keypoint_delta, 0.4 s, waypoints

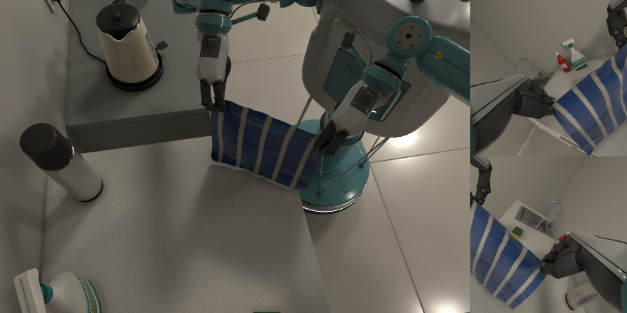R -16 589 394, 7 96 -28, -24 -26 -94, 0, tips 15 41 125, 21 49 125, 3 47 125. L 183 591 311, -26 95 -15, 48 26 84, 0, tips 12 -47 124, 22 -50 125, 3 -50 126. Camera 1749, 2 90 43, 100 -3 0

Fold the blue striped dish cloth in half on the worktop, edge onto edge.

R522485548495501499491501500t506541476i496473484m502486492 L509487522498499507494499510t509463478i495528484m502514491
